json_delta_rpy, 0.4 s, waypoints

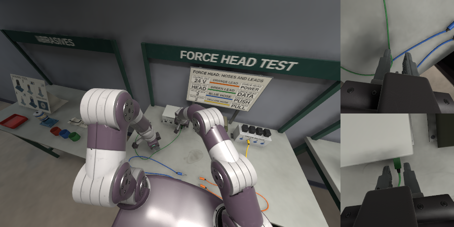R 547 89 941, 36 0 -93, 1 -100 0, 26. L 310 197 994, 13 -16 -98, -79 -62 0, 26. Base. Camera 19 24 1638, 65 19 -73, 29 -96 0

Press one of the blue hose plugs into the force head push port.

{"right": {"position": {"x": -31.0, "y": -0.9, "z": 40.0}, "rotation": {"roll": 0.3, "pitch": 0.6, "yaw": -0.6}}, "left": {"position": {"x": -0.2, "y": -0.1, "z": 0.2}, "rotation": {"roll": -0.1, "pitch": -0.1, "yaw": 0.3}}, "base": {"forward": -0.1, "left": -0.1, "turn_left": 0.0}}
